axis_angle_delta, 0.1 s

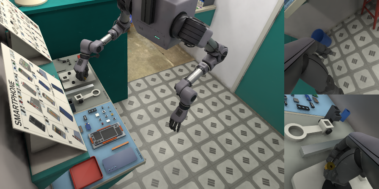R 340 -333 900, 1 2 -100, 93 36 2, 17, tips 15 29 124, 22 60 125, 5 62 125, -12 43 56, -28 40 51. L 82 305 826, -33 10 -94, -94 7 34, 96, tips 15 12 123, 26 -105 124, 5 -106 125, -16 -106 122, -40 -102 103. Base. Camera 794 648 1857, -50 -47 -73, -72 69 5

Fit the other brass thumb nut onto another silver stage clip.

right position: 0.0 -0.1 -0.1; rotation: 0.02 0.01 -1.00 25.5; gripper: 0.2; thumb: 0.1 1.1 -0.3; index: 0.0 -0.7 -0.2; middle: 0.0 -0.8 -0.4; ring: 0.0 0.0 0.0; little: 0.0 0.0 0.0
left position: 0.0 0.0 0.0
base: 0.0 0.0 0.0
